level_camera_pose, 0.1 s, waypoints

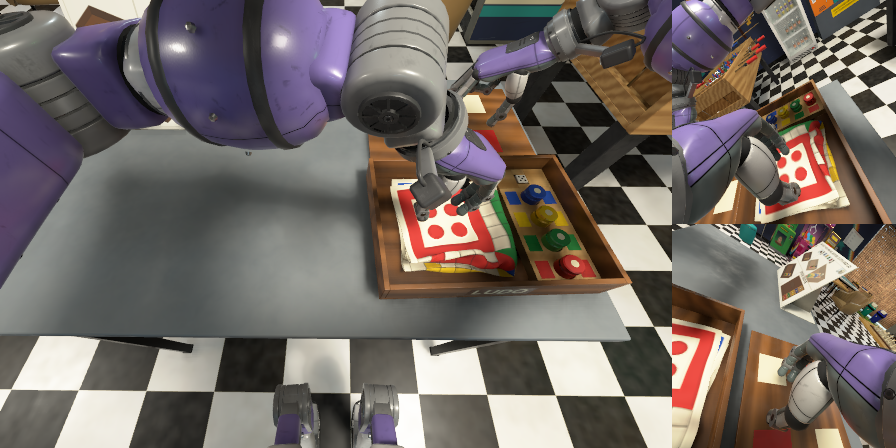R 262 326 424, 0 100 -1, -92 0 40, 47, tips 15 15 124, 24 78 125, 6 78 125, -10 40 66. L 146 298 195, 0 100 1, -97 1 -25, 40, tips 15 -19 124, 21 -74 125, 4 -74 126, -13 -75 122. Base. Head 0 60. Camera 427, 0 87 50, 100 0 0
R565581356500600499408500540047t500500500i500500500m500500500r500500500 L537575299500600501403501475040t500500500i500500500m500500500r500500500 B500500500 E500500

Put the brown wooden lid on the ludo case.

R564583373500600500421500561047m500501500 L518572302500600500407500463041
